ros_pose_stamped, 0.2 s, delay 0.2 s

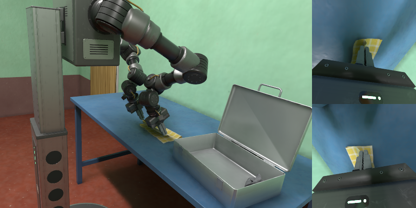R 397 -154 59, 48 -5 -88, -88 -4 -47, 2. L 409 95 54, 46 2 -89, 89 4 46, 2. Base. Camera -268 -1038 541, 54 79 -29, 84 -54 8
right_pose: {position: {x: 0.3974, y: -0.1541, z: 0.0593}, orientation: {x: -0.694, y: 0.676, z: -0.195, w: 0.152}}
right_gripper: {position: 0.0015}
left_pose: {position: {x: 0.4089, y: 0.0948, z: 0.0538}, orientation: {x: 0.673, y: 0.700, z: 0.172, w: 0.165}}
left_gripper: {position: 0.0021}
base: {forward: 0.0000, left: 0.0000, turn_left: 0.000}

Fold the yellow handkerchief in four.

right_pose: {position: {x: 0.3919, y: -0.1554, z: 0.0396}, orientation: {x: -0.694, y: 0.676, z: -0.194, w: 0.152}}
right_gripper: {position: 0.0000}
left_pose: {position: {x: 0.4055, y: 0.0941, z: 0.0376}, orientation: {x: 0.673, y: 0.700, z: 0.173, w: 0.165}}
left_gripper: {position: 0.0051}
